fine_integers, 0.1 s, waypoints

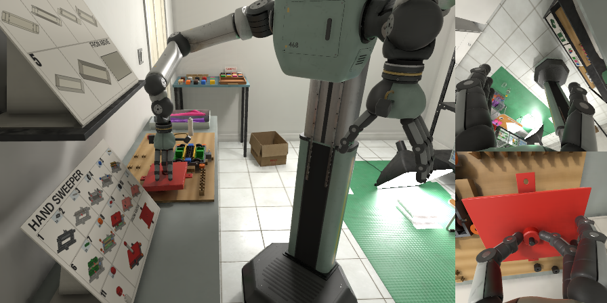R 467 -353 881, 5 5 -100, 69 72 7, 25, tips 0 -22 144, 23 79 145, 0 21 146, -23 78 145. L 455 359 1158, 0 0 -100, 0 -100 0, 126, tips 0 76 145, 23 -74 147, 0 -74 147, -23 -74 147. Base. Camera 1032 502 1400, -66 -63 -41, -69 72 0
46714,-35263,88120,11646,28876,1040,2471,0,-2170,14413,2303,7871,14499,0,2071,14593,-2303,7787,14522,45503,35947,115831,31409,3,-33,12610,0,7575,14486,2303,-7408,14653,0,-7408,14653,-2303,-7408,14653,0,0,0

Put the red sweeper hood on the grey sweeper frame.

43134,-37308,90120,11647,28892,1028,1018,0,-691,13909,2303,7828,14519,0,-219,13695,-2303,7747,14540,45532,35946,115805,31407,9,-17,12610,0,7575,14485,2303,-7410,14652,0,-7410,14652,-2303,-7410,14652,3,40,9
